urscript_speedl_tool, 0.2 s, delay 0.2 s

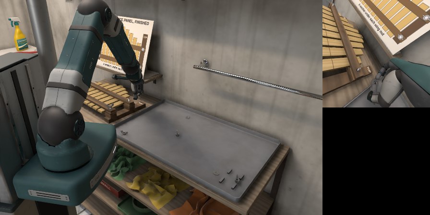R -116 551 1172, 0 100 0, 26 0 97, 9, tips 18 29 107, 18 62 108, 6 45 64. Base. Camera 650, 0 46 89, 100 0 0

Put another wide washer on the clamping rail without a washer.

speedl(in_tool([0.046, 0.021, 0.037, 0.00, -0.01, -0.07]), a=5)
rq_move(255)
set_thumb([0.000, 0.000, 0.000])
set_index([0.000, 0.000, 0.000])
set_middle([0.000, 0.000, 0.000])
set_base([0.000, 0.000, 0.00])
